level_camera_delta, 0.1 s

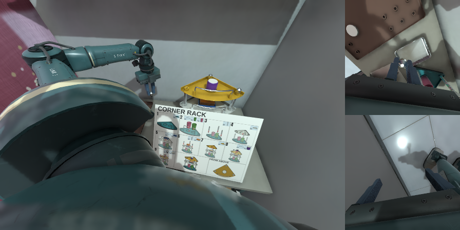R 236 944 -374, 3 100 -1, -94 3 34, 110. L -117 367 530, 0 100 0, 79 0 61, 20. Base. Head 52 46. Camera 1387, 0 72 70, 100 0 0

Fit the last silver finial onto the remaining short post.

R500500500 L529473495500500500480 B500500500
